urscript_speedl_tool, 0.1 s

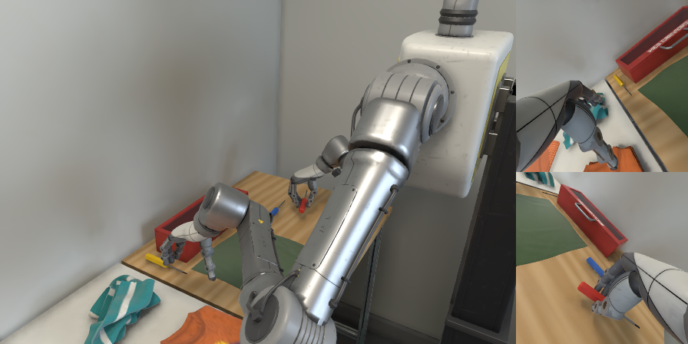R 157 714 1282, -3 100 1, -98 -3 17, 16, tips 15 28 135, 24 60 136, 6 60 135, -11 58 132. L -148 628 820, 0 100 0, 85 0 -53, 104, tips 9 10 133, 25 -112 135, 7 -113 135, -11 -113 131. Base. Camera 1570, 0 42 91, 100 -1 0

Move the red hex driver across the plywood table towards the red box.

speedl(in_tool([0.194, 0.100, 0.000, 0.00, 0.00, 0.19]), a=5) # right
rq_move(252) # right
set_thumb([0.000, 0.000, 0.000]) # right
set_index([0.000, 0.000, 0.000]) # right
set_middle([0.000, 0.000, 0.000]) # right
set_ring([0.000, 0.000, 0.000]) # right
speedl(in_tool([0.003, 0.000, -0.001, 0.00, 0.00, 0.00]), a=5) # left
rq_move(0) # left
set_thumb([0.000, 0.000, 0.000]) # left
set_index([0.000, 0.000, 0.000]) # left
set_middle([0.000, 0.000, 0.000]) # left
set_ring([0.000, 0.000, 0.000]) # left
set_base([0.000, 0.000, 0.00])
